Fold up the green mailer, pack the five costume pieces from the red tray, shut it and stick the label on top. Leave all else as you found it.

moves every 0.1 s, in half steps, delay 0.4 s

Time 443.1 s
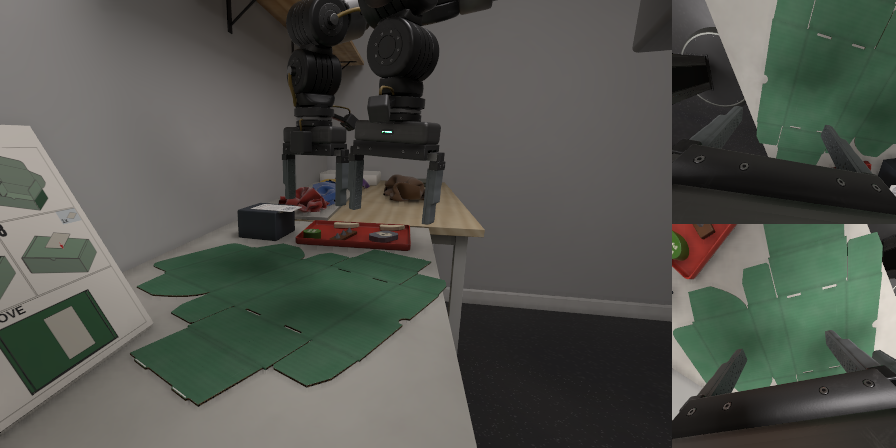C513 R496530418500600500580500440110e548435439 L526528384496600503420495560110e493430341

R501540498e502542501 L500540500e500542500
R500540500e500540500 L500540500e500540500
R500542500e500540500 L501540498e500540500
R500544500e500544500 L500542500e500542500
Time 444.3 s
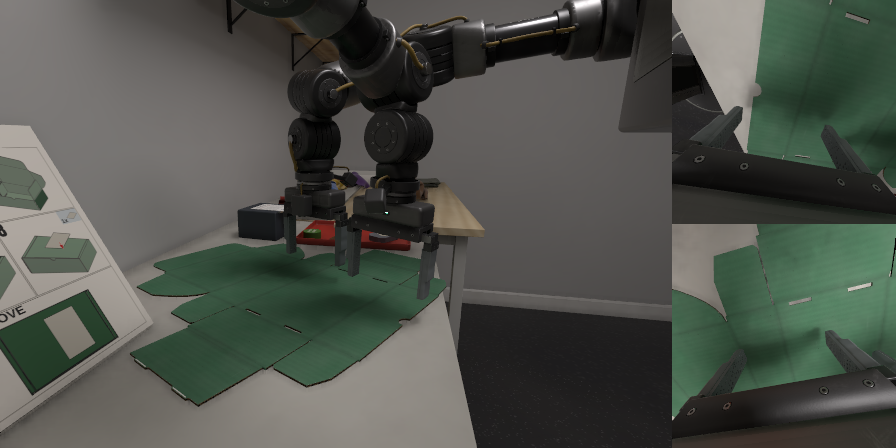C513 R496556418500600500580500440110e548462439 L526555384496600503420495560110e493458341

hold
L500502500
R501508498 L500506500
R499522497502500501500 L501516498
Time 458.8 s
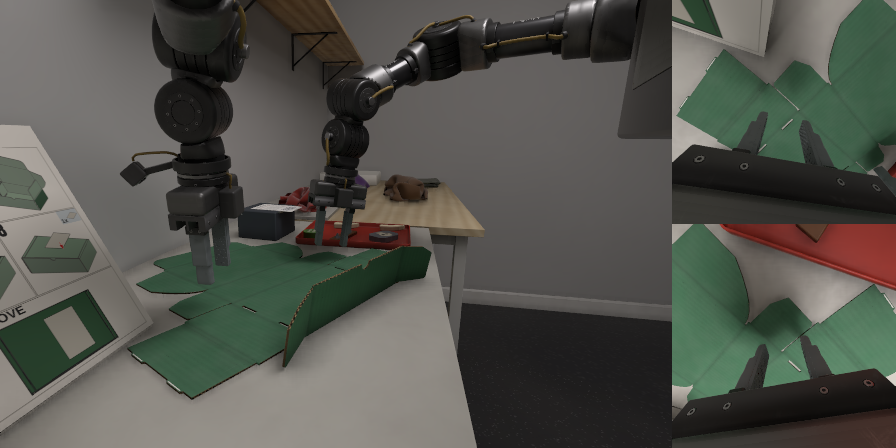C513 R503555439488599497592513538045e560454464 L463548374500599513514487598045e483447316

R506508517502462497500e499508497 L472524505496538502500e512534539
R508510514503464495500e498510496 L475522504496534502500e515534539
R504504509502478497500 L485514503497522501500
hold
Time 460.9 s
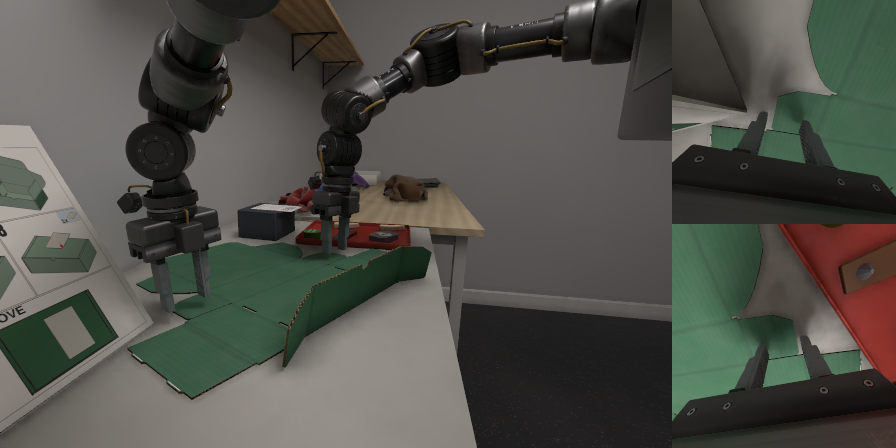C513 R505561446497600495560506580045e558457462 L452560377504600506561493579045e488462332

R488510481 L510506515
R488508484 L510504515
R487496486496500502500 L510492515
R492482491 L510476515504500498500
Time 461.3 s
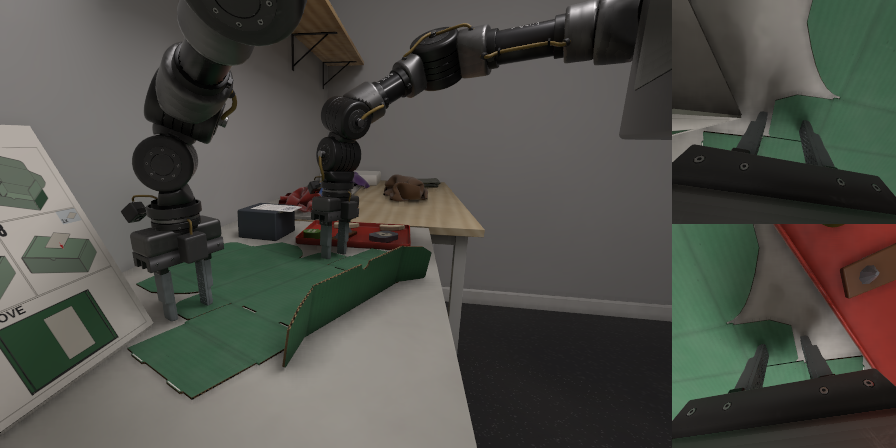C513 R505563447497600496560505580045e557459460 L452563378503600506561494579046e490466334

R489464487495500504500 L512462519506500497500
R488454481494500506500 L518456522507502495500
R481452473493500505507 L524456526508502493506
R475456467493500505490 L528460532508502493490
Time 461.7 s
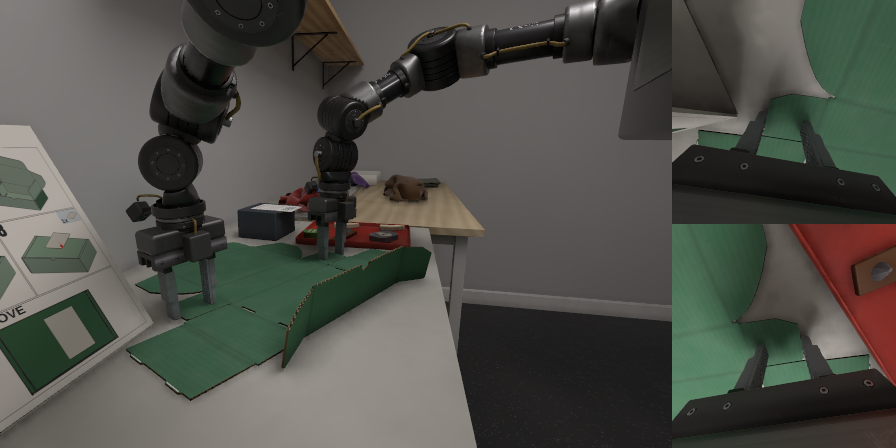C513 R503563445497600496560505579047e556459459 L453563378503600504560495580048e490465335

R473466463492498507500 L528470535507502492500
R470474460492498507487 L531478539508502491487
R468488459490498506500 L533490540508500491500
R468498456490500506491 L531500539508500491491
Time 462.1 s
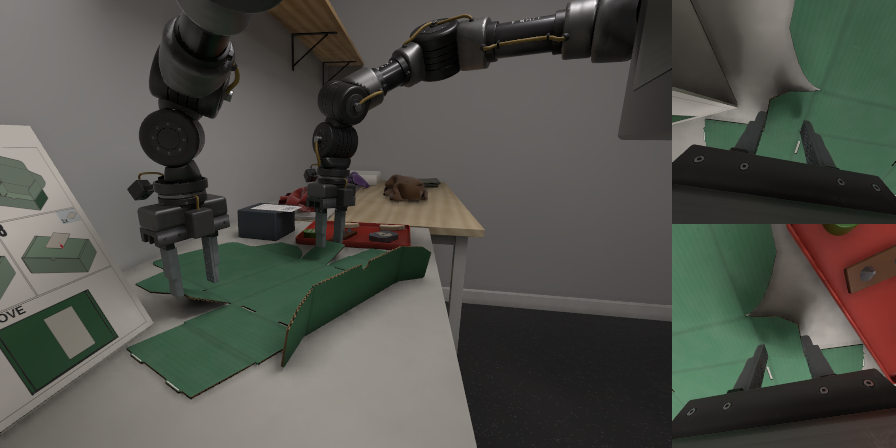C513 R502555443496600495561507579048e557454460 L455554381504600507560492579049e488458332

R469506457489500507500 L530508536509500492500
R473516459487500506492 L528516535509500492493
R475528463487498506500 L528526532510500490500
R479534465486498508500 L524534530511500488500
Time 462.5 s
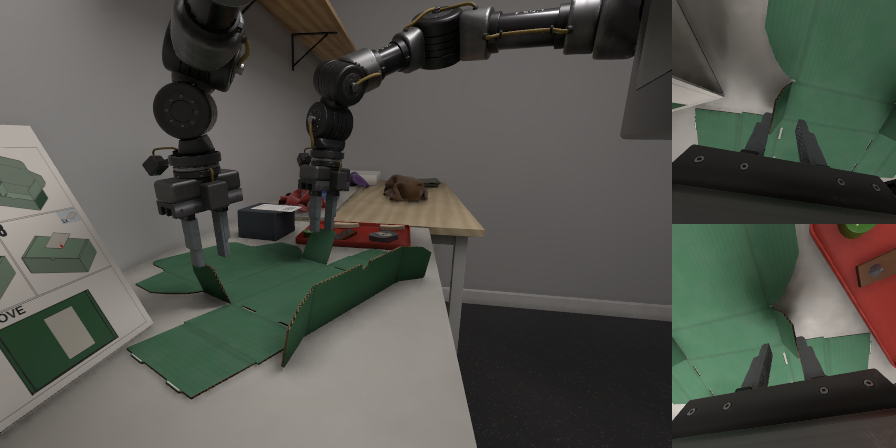C513 R498546438493599492560510579035e555449457 L459546387506599510560489579034e488454333

R484544472488500509500 L521542524511500488500
R478538474487502511497 L519536527513500489497
R482536478487500511500 L518532522514500492500
R487536483488500509500 L516534516512500491500
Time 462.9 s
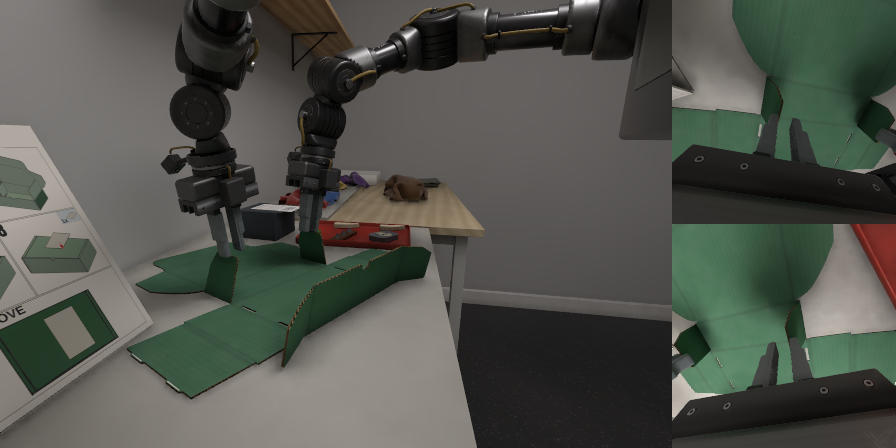C513 R491546429488598485559519578017e554451455 L465546395511598517560480578017e489455334

R490536490491500508500 L510534510509500492500
R494532494492500507500 L505530507508500493500
R499520497 L502520504
R500508500
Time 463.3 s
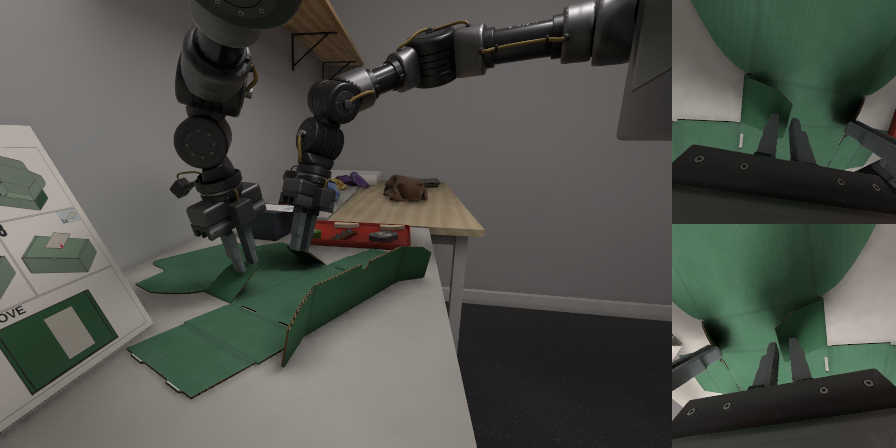C513 R488555424482595476558530576016e555460456 L469554400518595525558469576016e489463334

hold
R500508500500500500500
R502502501 L501498498
R509476508505500496500 L497472489495500504500
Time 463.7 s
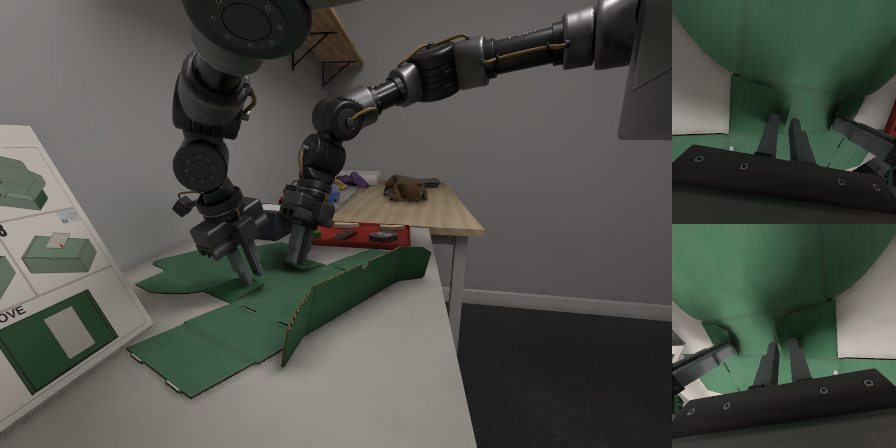C513 R486560422478593470556537574015e556466457 L471559401523593530556462574016e490468334

R520446514512500491530 L494440478488500509529
R535420516516500488500e498418511 L495416465486500513500
R552416514516500488500 L500414452484500512500
R568430523514500487500 L493434432485500510500
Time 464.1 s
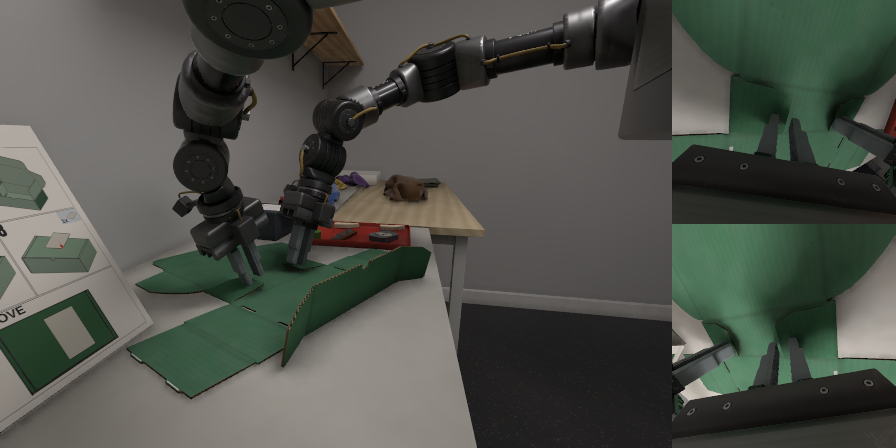C513 R486560422478593470556537574015e556466457 L471559401522593530556462574016e490468334

R578454533513500489500 L485460413486500508500
R584480546510500490500 L479488400489500507500
R589498554509500492500 L478504395492500507500
R590510552507500492500 L479514396493500505500
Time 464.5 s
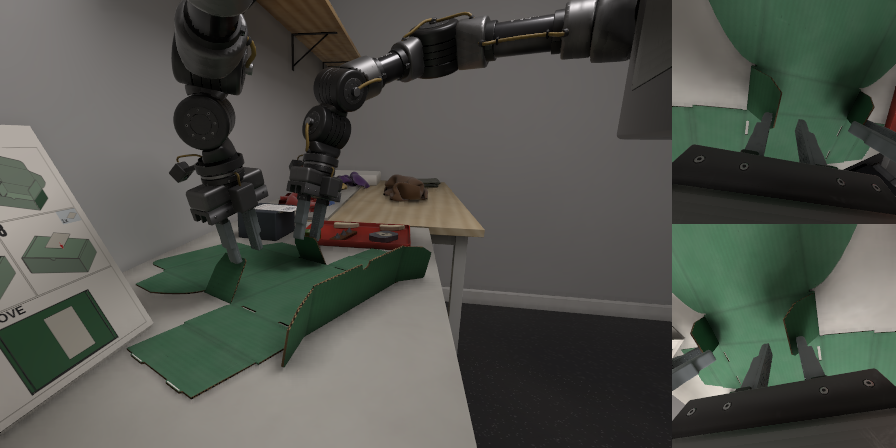C513 R493546425484597480559526577042e557452460 L470545394515597521559474577041e486455328

R590514547507500492500e548490549 L476512401493500505500
R591518550507500492500e548492544 L475514403493500505500e494492439
R588520548506500494500 L475520407493500505500
R579534536505500496500 L481532417494500503500
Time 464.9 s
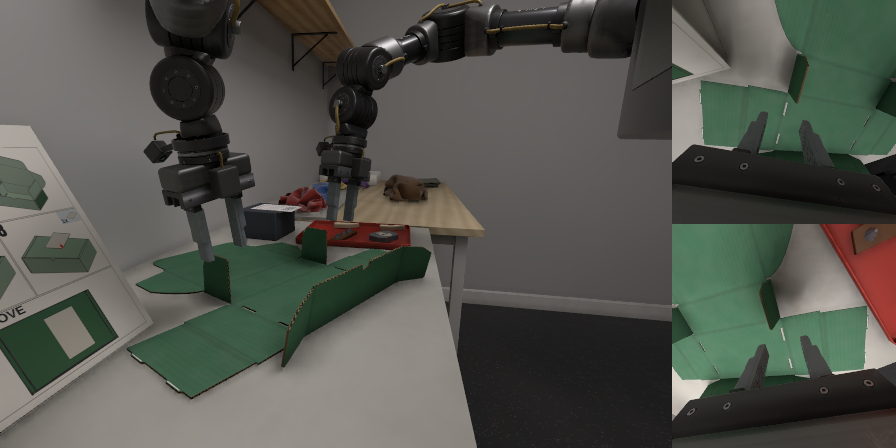C513 R510540434490599488560516578045e565444470 L466540374509599514560484579045e482449312

R564550521505500496500 L488546433494500503500
R541564510 L497560457
R520564502 L503562479
R509544501 L505542491
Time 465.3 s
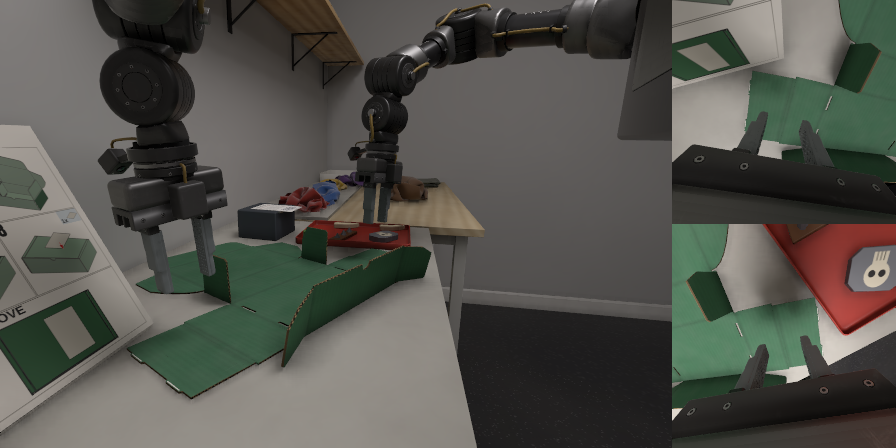C513 R529544445494600492561510579045e576443481 L461544354505599509560490579045e480448297

hold
hold
hold
L500500500
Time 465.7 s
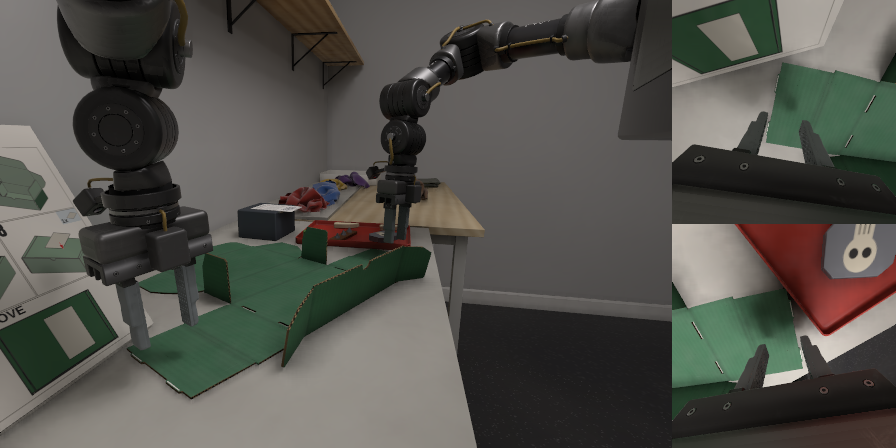C513 R539556447496600494561507579045e579451484 L460555344504600506560493579045e480454292

hold
R498500499
R499500497 L499500502
R499500497
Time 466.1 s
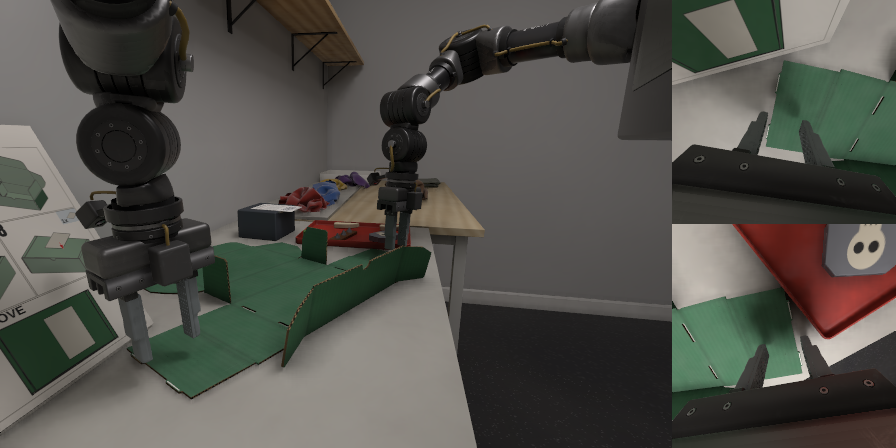C513 R539558447496600494561507579045e579453484 L461557343504600506560493579045e480455292

hold
hold
R500508500 L499510502
R502518501 L497520505
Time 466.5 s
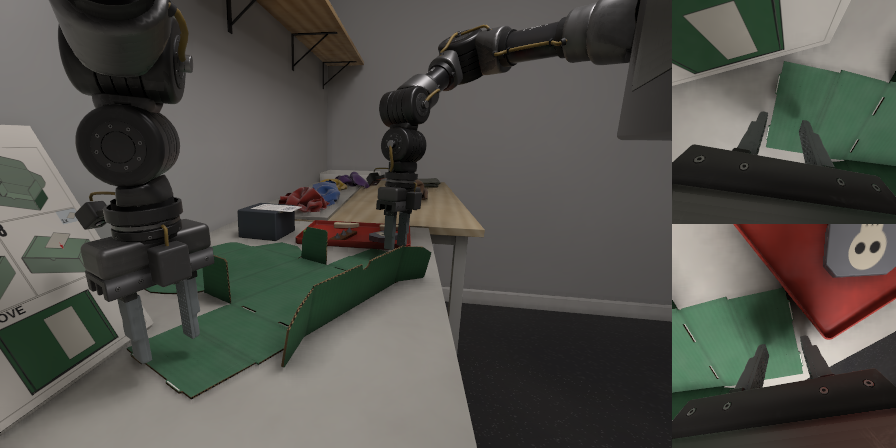C513 R539558447496600494561507579045e579453484 L460557344504600506560493579045e480455292

R501524503 L497526505
R499524502 L500526504
R500522500 L500522504
R499516497 L501518503
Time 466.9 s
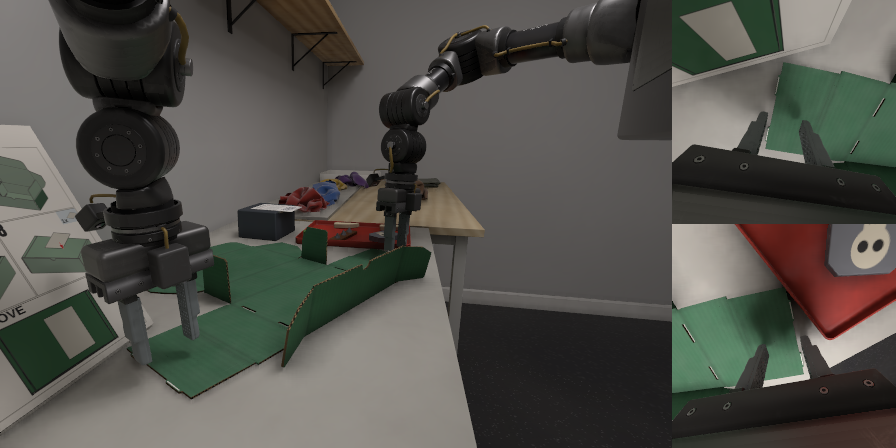C513 R539559447496600494561507579045e579453484 L460558344504600506560493579045e480456292

R495512493 L506512506
R491510488e482504487 L510512510
R488510484 L512510511e501500505
R488508481 L513506514e501498505
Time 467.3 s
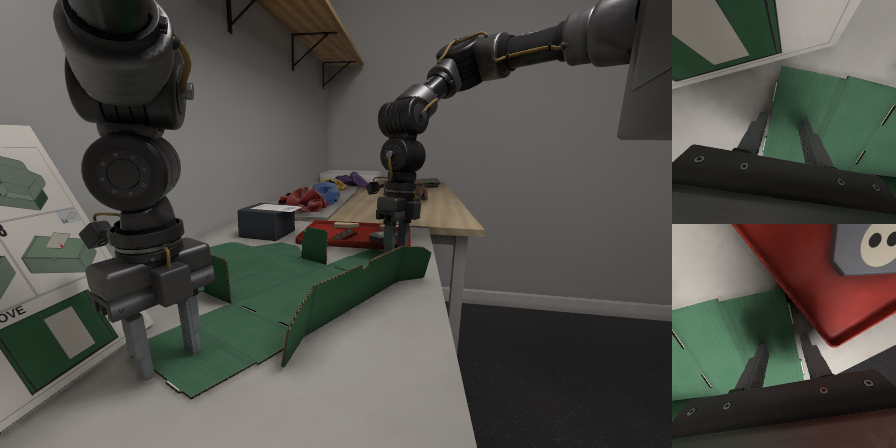C513 R539563447496600495561507579045e578457483 L460563345504600506560493579045e480460295

R491496488 L510494510504500498500
R492480486 L509480512505500496500
R488464481495498504500 L511464518
R482454476494498506500 L516456521505502496500
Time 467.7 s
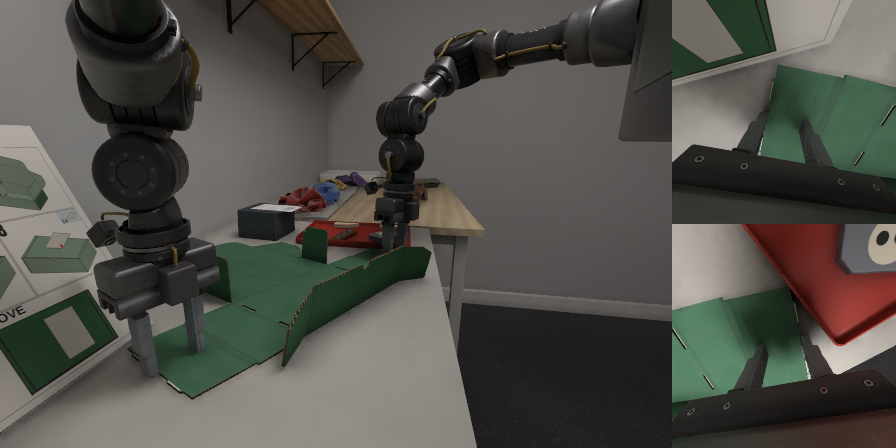C513 R538563446497600496561505579046e576456481 L461563346503600505560494579047e480460296

R477454468492500507500 L523454527507502495506
R473458463492500507505 L527456534508502493500
R468464456492500507500 L530466540509502492500
R463472451489498507500 L532476541509500492500
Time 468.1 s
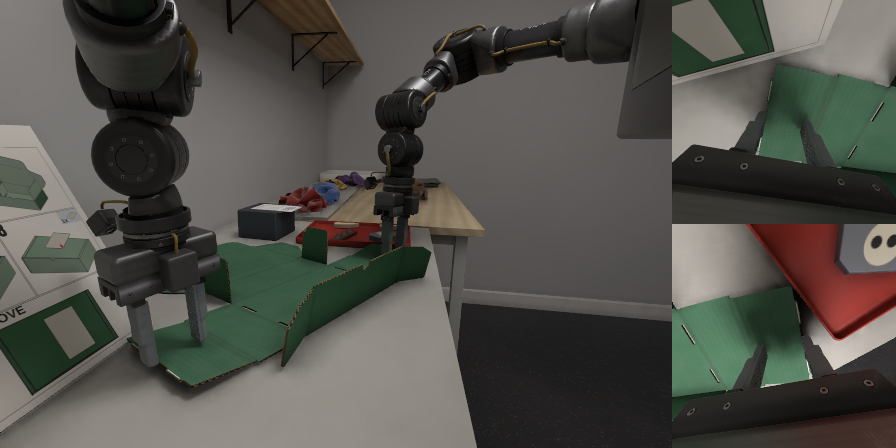C513 R537559445497600496561505579049e576453481 L461558347503600505560494580049e480457295

R464484450489498507500 L533488542509500492500
R468496452489500507500 L532498541
R471506458490500506500 L531506539507502492500
R477512468 L525510533
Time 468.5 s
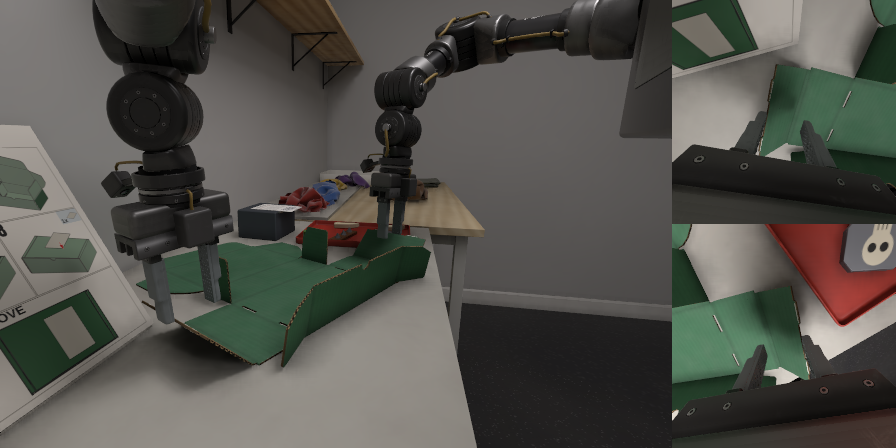C513 R534549441496600495561507579049e574447480 L465548351504600507560492579048e480451295

R497514494 L507508504505500496514
R517508519 L486502476
R524486535501500503500 L474480464504500500500
R513464533503500506491 L480460479506500506540
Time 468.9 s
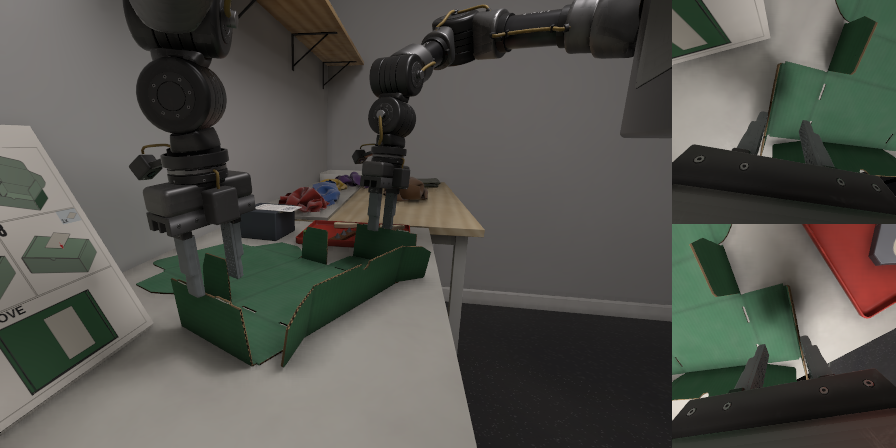C513 R528545433492599491560512579045e571445477 L471544359507599511560488579045e480450298

R470464520509502508500 L509466521506498513500e502474497
R424484504516502505500e446480446 L538492561505498519500
R397498498520500502500 L550506586503500523500
R390502499520500502500 L549508591505500524500
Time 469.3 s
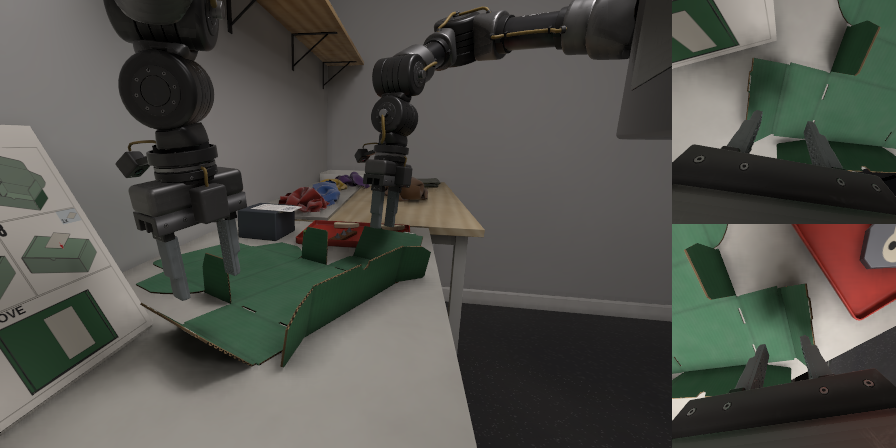C513 R530543437491599491560512579045e574444479 L468542355506599513560486579066e480449294

R400506498517502503500 L552508586505498524500
R406508499514502504500 L558512584507498525500
R412514505510500503500 L554530575509498524500
R420520511 L542554563510498522500
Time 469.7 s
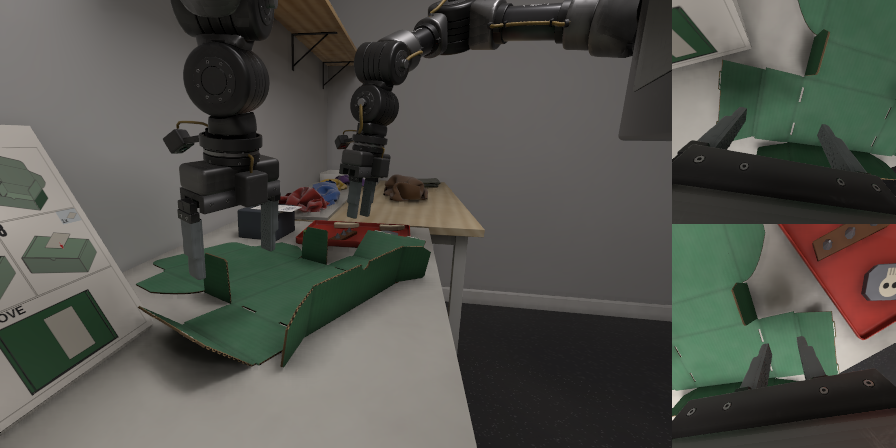C513 R514539438488599502560506580036e567440471 L475540368492598516561492579100e481446299

R448518509 L526574547510500519500e518556561
L515582534511500518500
L509552517
hold
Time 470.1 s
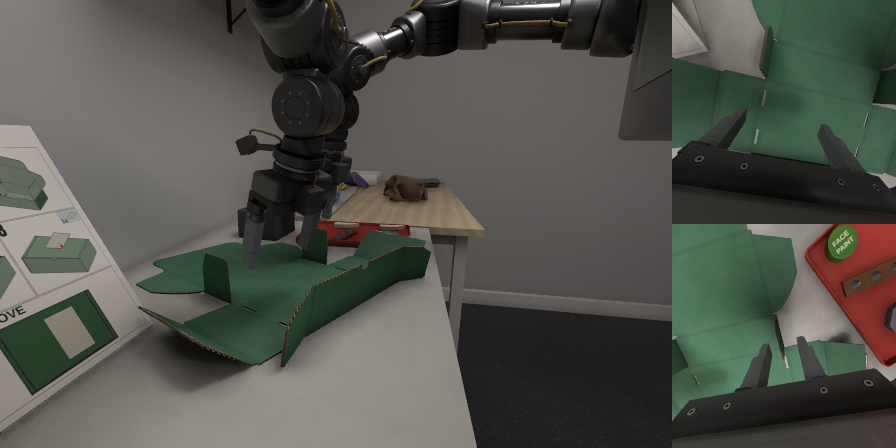C513 R495542438487599510561500579036e555444455 L486544385475595521561498580100e483450318

L498500499
hold
L498502499
hold
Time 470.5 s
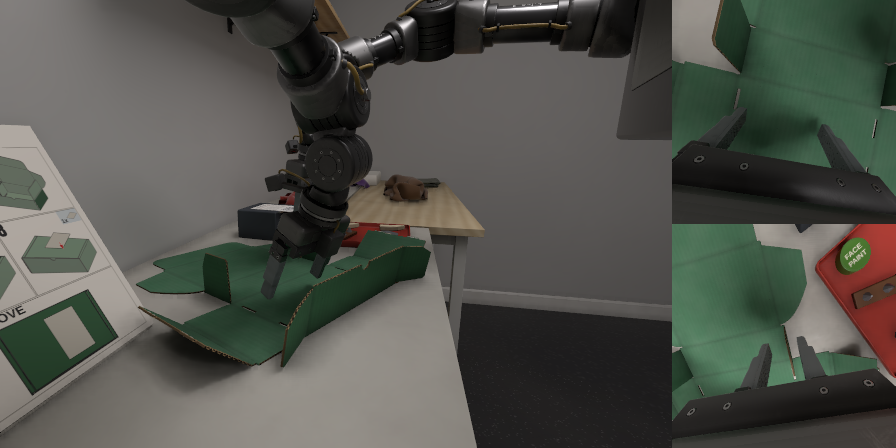C513 R490543439487599510561500580036e552447450 L489557391466591525560500580100e486461328

R502500501
hold
L501500498
R500502500
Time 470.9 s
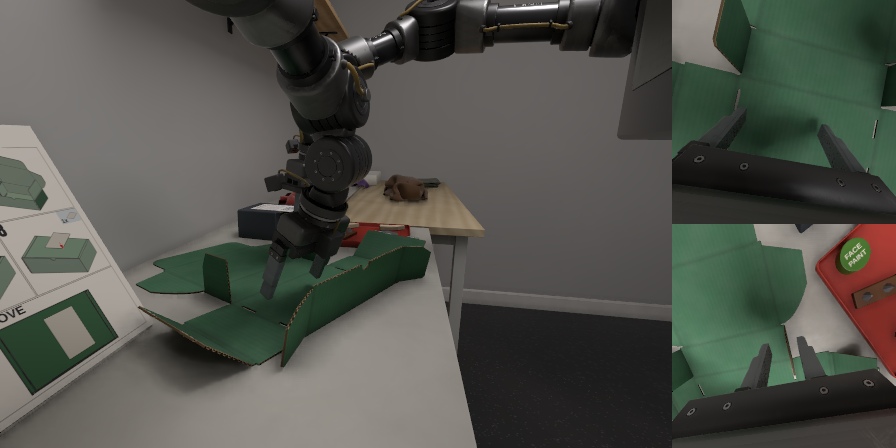C513 R490543439486599510561500580036e552447450 L489557391466591526560500580100e486462327

hold
hold
R503518499 L496512502
R504536500 L493524505
R505544499 L495526504
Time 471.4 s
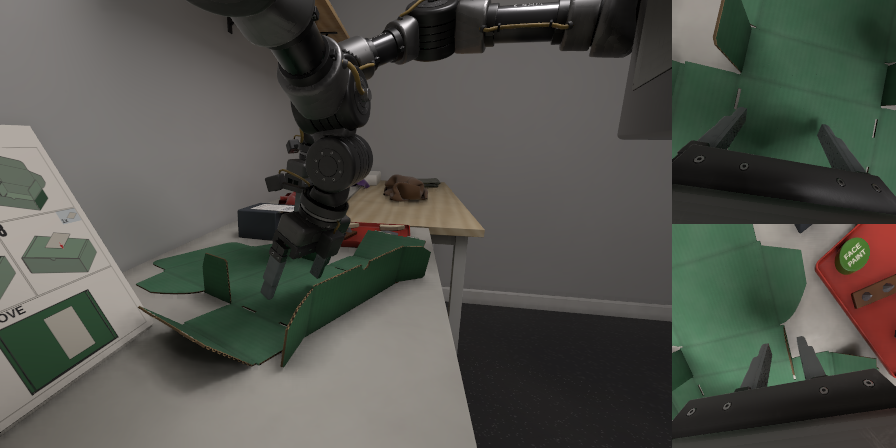C513 R491543439486599510561500580036e552447450 L489557391466591526561500580100e486462327

R507540500 L498520503
R505524499 L502518501
L500522500
L500524500500500500500
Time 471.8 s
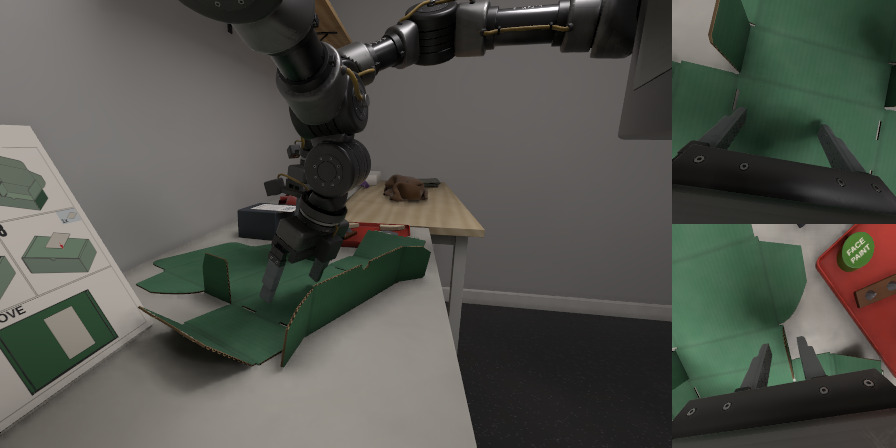C513 R491547439486599510561500579036e552449450 L488560391466591526560500580100e487463327

R497504501501500498464
R496504502
hold
hold
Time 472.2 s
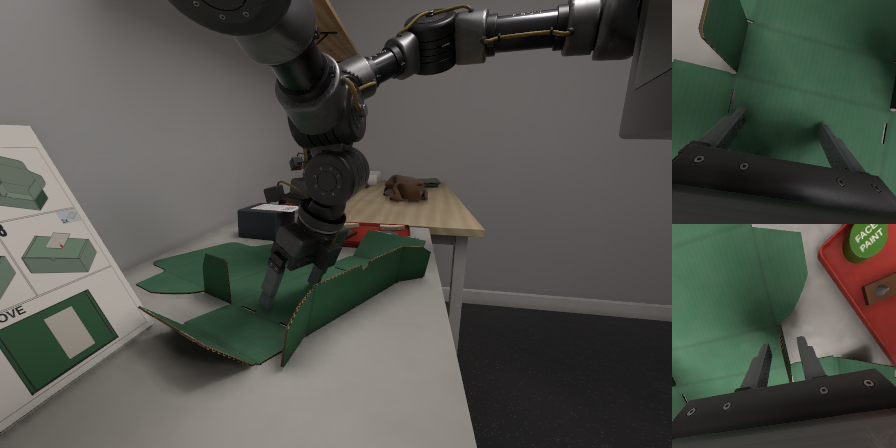C513 R492552439486598511561500580036e551453450 L488562392466590526561500580099e487465327

hold
hold
R500502504
R505496503503500502500
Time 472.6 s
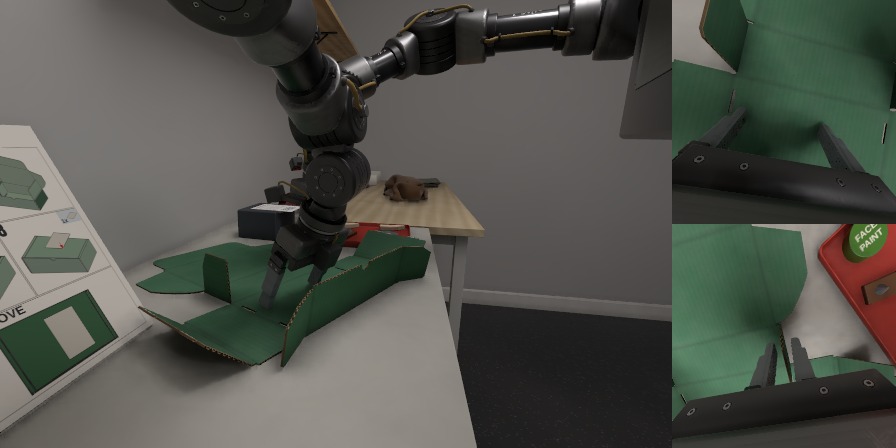C513 R492552439487598511561499580014e551453450 L488562392465590527561500580099e487466327

R511488497504500505500
R519482490506500506500
R525478484508500507500e507470511
R530478480509500508500e507468508
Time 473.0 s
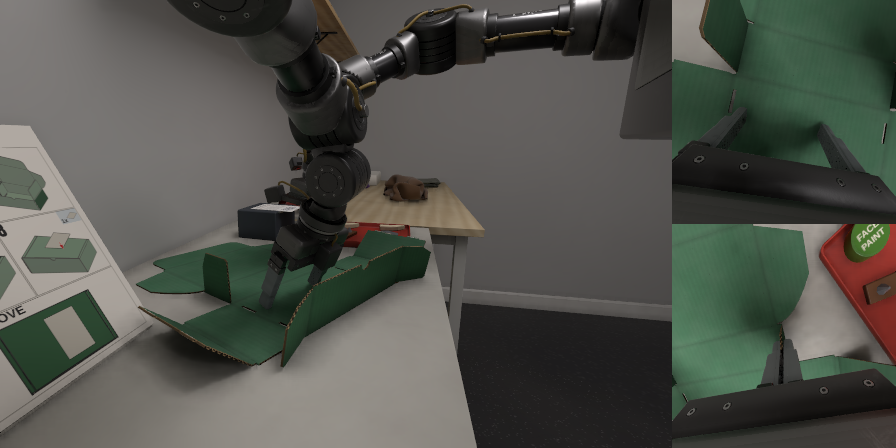C513 R492552438486598511561500580002e551453450 L488562392465590527561500580099e487466327

R531482479509500508500
R531486474508498507500
R534490473507498508500
R535496472508498509500
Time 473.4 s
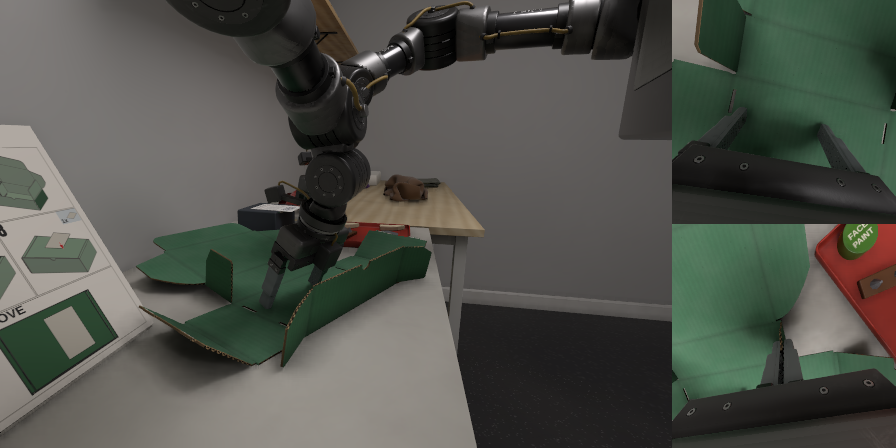C513 R495550436479597515561501579003e553450453 L488562392466590527561500579099e487465327

R536502470509498508500
R536508470509498508500
R535514472508496507500
R534520473507498504500
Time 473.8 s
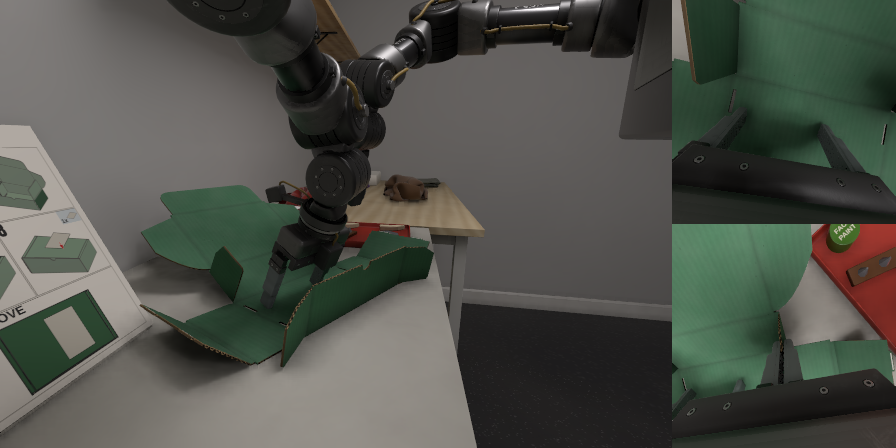C513 R502547432471593522562501579003e554447454 L489562392466590527562500579099e487465327

R529526478507498504500
R525538480504498500500e485524470
R521548484501500498500
R511542493500500496500
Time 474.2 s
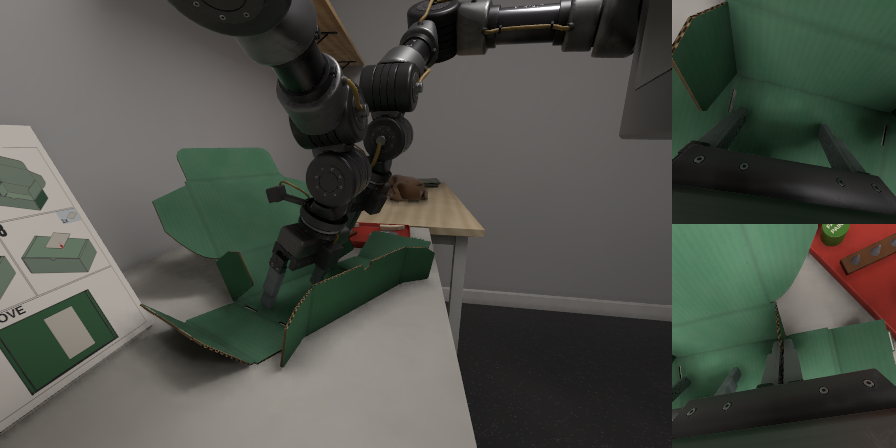C513 R508548427462588528561501579003e552448451 L489562392466590527562500579099e487465327

hold
hold
hold
R496522502
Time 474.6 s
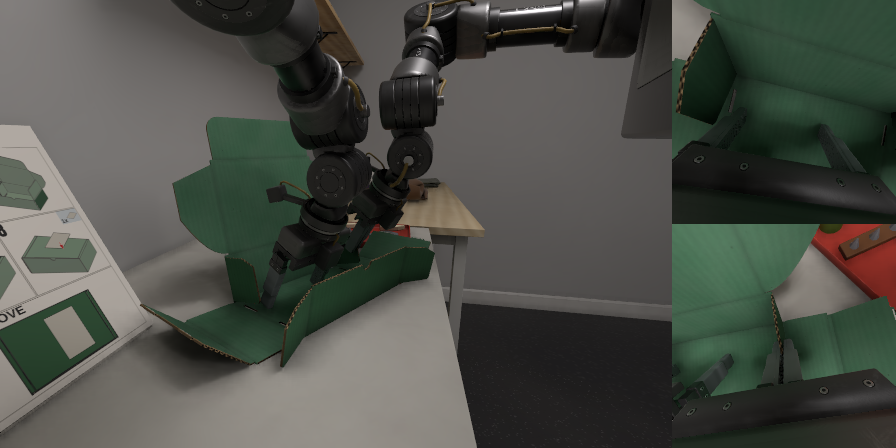C513 R514553423458585532561500579002e549452445 L489562392465590527562500579099e487466327

R499526502
R500528500
R499526502
hold
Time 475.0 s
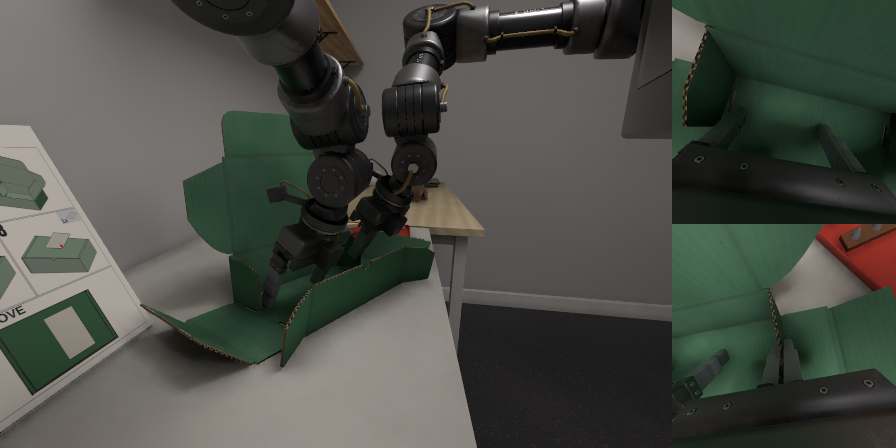C513 R515555422458585532561500580002e549454445 L489562392465590527562500579099e487466327

hold
R493522505
R494528503
R494530503
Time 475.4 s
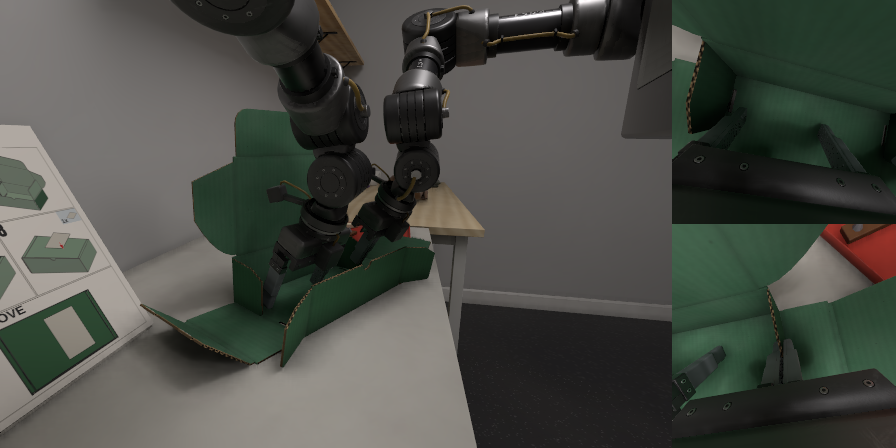C513 R516557421458585532561500579002e549456443 L489562392465590527562500579099e487466327

R494530503
hold
R495524504
hold
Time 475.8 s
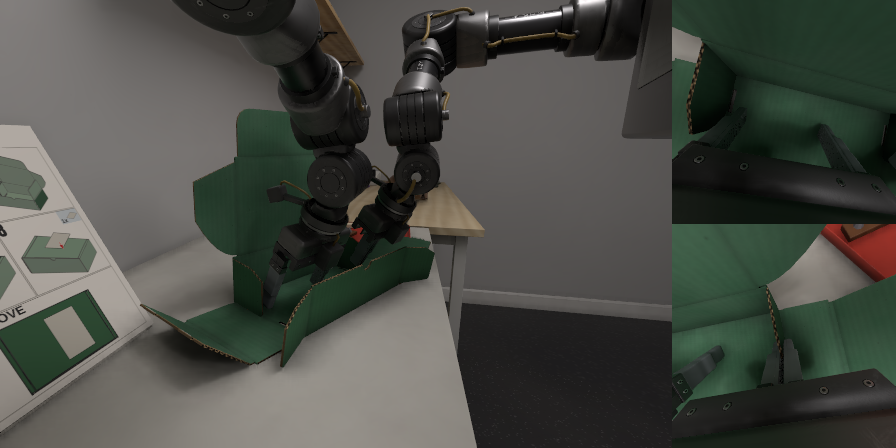C513 R516558421458585533561500579002e549457443 L489562392465590528562500579099e487466327

hold
R494524503
R494528503
R494532503
R494530503e505526507
Re507526511
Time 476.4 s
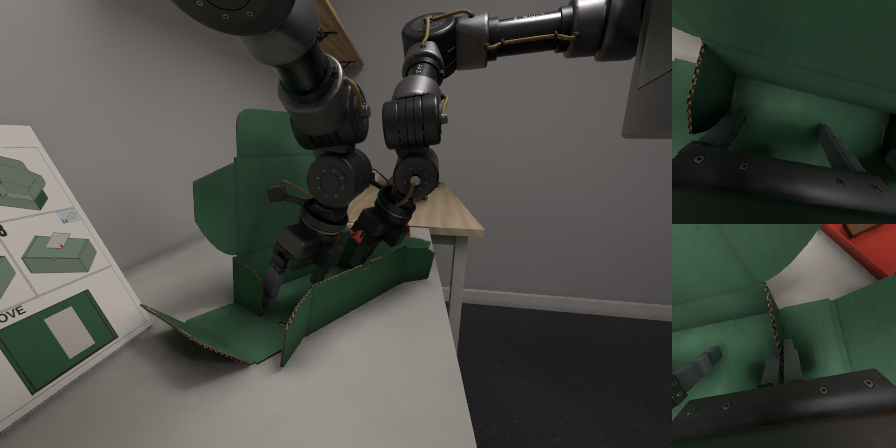C513 R516559421458585532561500579002e549458443 L489562392465590528562500579099e487466327

hold
hold
hold
R495522504
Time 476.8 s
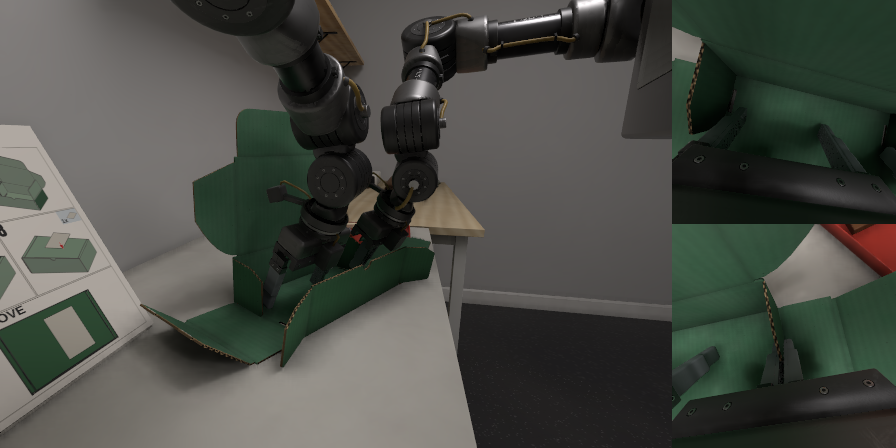C513 R516561421458585533561500579002e549460444 L489562392465590528562500579099e487466327

R495524504
R495526504
R496526502
hold
hold
